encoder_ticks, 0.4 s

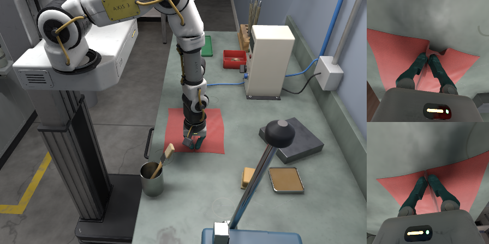R joints 1 65 2 110 -29 5 -63, 382 -174 14, 0 -1 -100, -100 -3 0, 2. L joints -34 68 -6 101 30 13 -86, 379 10 14, 0 0 -100, 100 2 0, 2. Torso joints 886. Camera 388 -832 704, -5 75 -67, 100 6 -1
2065,2792,2074,3299,1716,2104,1328,2,1661,2818,1974,3199,2384,2191,1071,2,886

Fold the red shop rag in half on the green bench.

2072,2779,2081,3301,1715,2117,1325,5,1576,2822,1881,3202,2640,2247,872,5,885
